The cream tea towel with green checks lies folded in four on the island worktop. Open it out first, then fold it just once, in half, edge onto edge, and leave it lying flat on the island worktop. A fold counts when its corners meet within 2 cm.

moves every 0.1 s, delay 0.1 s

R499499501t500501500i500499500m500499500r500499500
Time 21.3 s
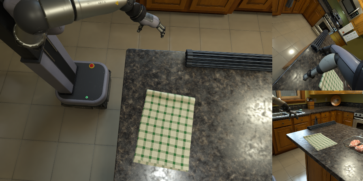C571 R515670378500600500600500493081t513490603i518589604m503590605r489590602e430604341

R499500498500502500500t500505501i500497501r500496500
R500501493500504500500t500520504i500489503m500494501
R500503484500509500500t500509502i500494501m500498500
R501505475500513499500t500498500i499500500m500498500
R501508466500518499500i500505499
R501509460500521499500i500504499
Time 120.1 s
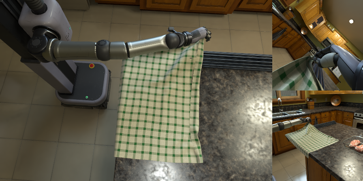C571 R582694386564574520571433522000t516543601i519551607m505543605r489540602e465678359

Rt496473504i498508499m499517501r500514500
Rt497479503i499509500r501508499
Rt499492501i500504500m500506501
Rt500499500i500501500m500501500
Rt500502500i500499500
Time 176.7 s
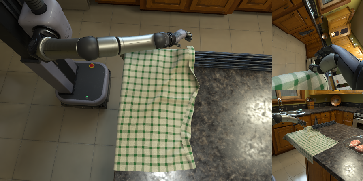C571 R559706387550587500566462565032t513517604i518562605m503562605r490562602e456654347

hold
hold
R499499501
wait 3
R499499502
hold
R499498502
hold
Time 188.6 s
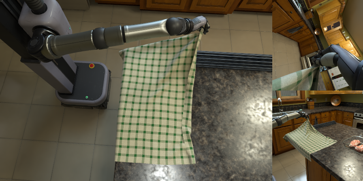C571 R576684388553585501572454552000t514537605i518542606m503539605r490538602e464668367

R500499500501502499500
R502498498502503498500
R505498496505505496500
R508497494507507494500
R510498493509509492500
R510498492510510491500
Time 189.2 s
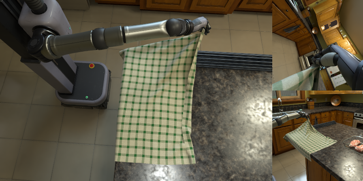C571 R577683387556583502573449546000t514537605i518542606m503539605r490538602e463667366

R510500492510510491500
R510503492511509491500
R511508493512509491500
R511511493512508491500
R510511494512508491500
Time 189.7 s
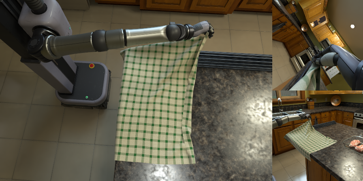C571 R583684384567574506570434527000t514537605i518542606m503539605r490538602e464668364

R509510494511507492500
R507508495509506493500
R504507497506504495500
R502504498
R500501500502501498500
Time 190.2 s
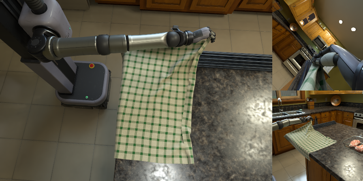C571 R587688381575566510565425510000t514537605i518542606m503539605r490538602e465677365

hold
R499499501
hold
hold
hold
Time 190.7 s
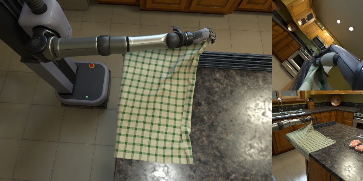C571 R587689381576564510564423509000t514537605i518542606m503539605r490538602e465678365

hold
hold
hold
hold
hold
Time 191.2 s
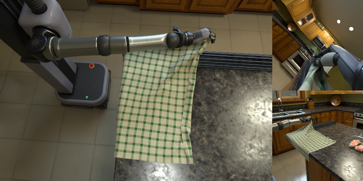C571 R587689381576564510564423509000t514537605i518542606m503539605r490538602e465678365

hold
hold
hold
hold
hold
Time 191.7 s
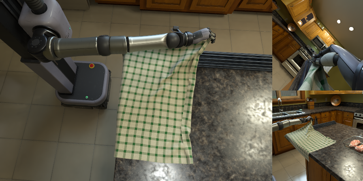C571 R587689381576564510564423509000t514537605i518542606m503539605r490538602e465678365

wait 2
R498502503500500501500
R497505505
R496510509500500502500
R496514510500500502500
R496514510499500502500
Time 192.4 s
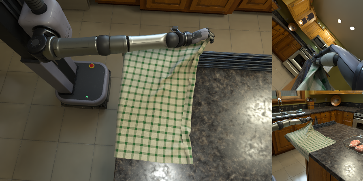C571 R586691383575565510565424509000t514537605i518542606m503539605r490538602e465677365

R497512508499500502500
R498507505
R498503503500500501500
hold
hold
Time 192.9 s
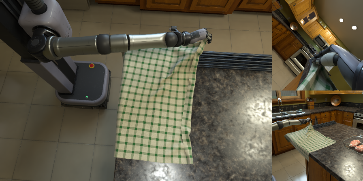C571 R586695385573567510566426509000t514537605i518542606m503539605r490538602e465676366

hold
Ri496474485
Rt504533480i497481490m501493495r499504501
Rt501508494i499500498m500510500r499513502
Rt499481500i501521501m500526502r498527501
Rt499475500i501524500m499527501r499525500
Rt499469499i499525498m500521499r501517499
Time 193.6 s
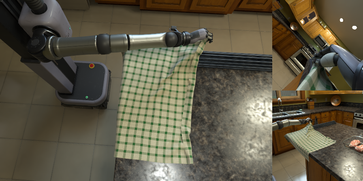C571 R586695385573567510567426509000t513536604i518547606m504548606r488550604e465676366

Rt499482499i499512498r502509499
Rt500493500i499504500m500503499
Ri500499501
Rt500502500
Rt500502500
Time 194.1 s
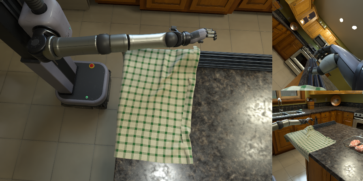C571 R586695385573567510567426509047t513509605i518569605m503569605r490569602e465676366

Rt500501500
hold
hold
R499498501
R498492502500500501500
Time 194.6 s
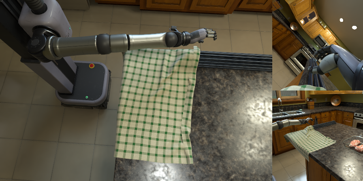C571 R586695385573567510567426509045t513510605i518568606m503568605r490569602e465676366

R496484503500500502500
R492472503499499503500
R488462501499500505500
R482462492500503508500
R477467480501507511500
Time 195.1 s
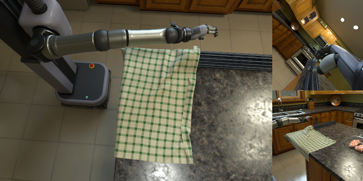C571 R584688386571570510569428510045t513510605i518568606m503568605r490569602e464668366

R472478465501511513500
R469486454502513514500
R467492447502515514500
R466495446502515514500
R465496446502515514500
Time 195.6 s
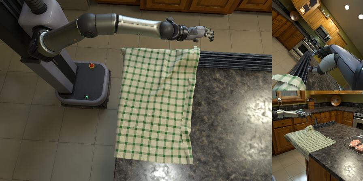C571 R573680372559581503581441498045t513510605i518568606m503568605r490569602e455647368

R465496447502515515500
R465496448502514515500
R466497448502514515500
R467499448502514514500
R468502447502514513500
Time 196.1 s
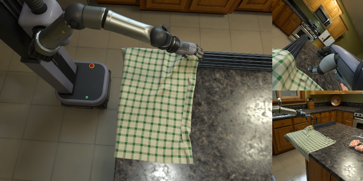C571 R558679350541591496589459479045t513510605i518568606m503568605r490569602e447637369

R470507446503513512500
R472511446504512510500
R474514445504511509500
R474515445504511508500
R474516445504511508500
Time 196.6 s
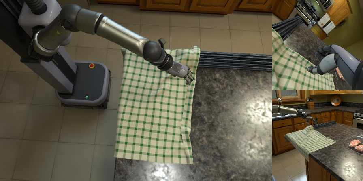C571 R546682327525597495589475461045t513510605i518568606m503568605r490569602e445635364

R474516446504511508500
R475517446504511508500
R475517446504511508500
R476516448504510508500e506514476
R477514451503510507500
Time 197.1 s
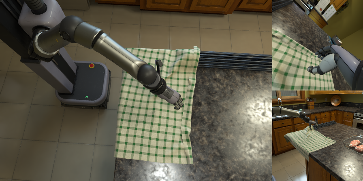C571 R535690304513599498584488446045t513510605i518568606m503568605r490569602e446637354

R481511461503508506500
R486508472502506504500
R492504485
hold
R498500499
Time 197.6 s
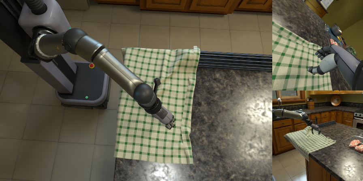C571 R528695288505600501578497437045t513510605i518568606m503568605r490569602e448642346

hold
hold
hold
R499504501
R499510501
R499519500500500501500
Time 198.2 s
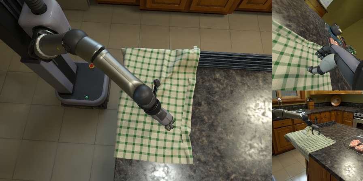C571 R528696288505600501578497437045t513510605i518568606m503568605r490569602e448642346

R499526500
R499528500
R499527500
R499521501
R499513501
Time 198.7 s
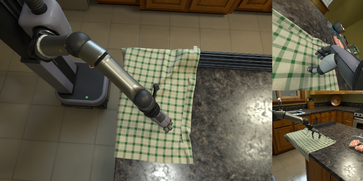C571 R527706287504600501578498437045t513510605i518568606m503568605r490569602e449644345

R499507501
hold
R499500501
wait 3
R499500501
R499502501
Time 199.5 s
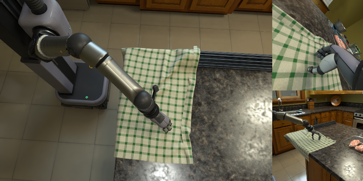C571 R527709287504600501578498437045t513510605i518568606m503568605r490569602e450645344

R499504501
R499504501
R499504501
R499504501
R499505501
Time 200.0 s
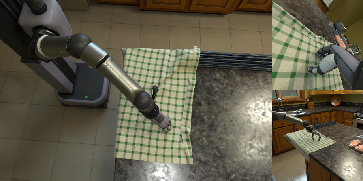C571 R527711287504600501578498437045t513510605i518568606m503568605r490569602e450646344

R500499501
hold
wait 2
R499499501
hold
hold
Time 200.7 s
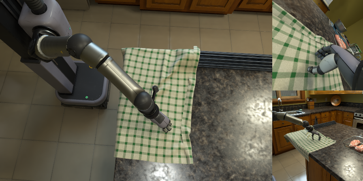C571 R527711287504600501578498437045t513510605i518568606m503568605r490569602e450646344

R497499499
R495500495499501500500
R490500489
R486501483500502500500
R483501479500502499500
R482501478
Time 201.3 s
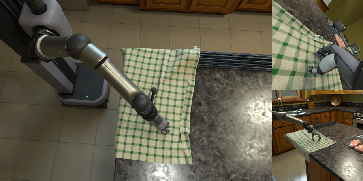C571 R525711284504600501577498436045t513510605i518568606m503568605r490569602e449645342

R481501477t498500500
R482501477499502500500
R481501477
R481501477t497501500
R481502477500502500500
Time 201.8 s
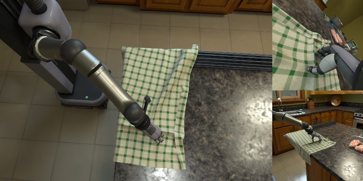C571 R518711275504600501575497434045t514510605i518568606m503568605r490569602e445644336

R482502477
R484501480t497501499
R487501484499501500500
R491501489
hold
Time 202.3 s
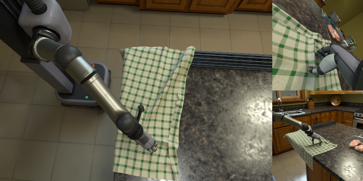C571 R511711266504600501574497433045t512511604i518568606m503568605r490569602e442644331

Rt498500500
hold
hold
Rt499500501
R500499501
